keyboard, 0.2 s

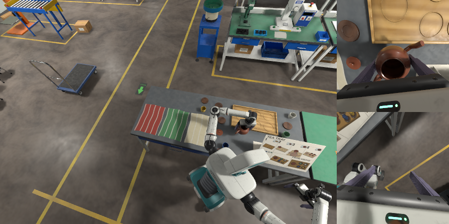R 810 1325 39, 0 100 0, 47 0 -88, 128. L 608 1397 610, 0 100 -1, 99 0 -12, 110. Base. Camera 2284, -7 85 52, 100 8 0

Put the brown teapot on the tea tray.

L> d7 f1 w21 e6 x15
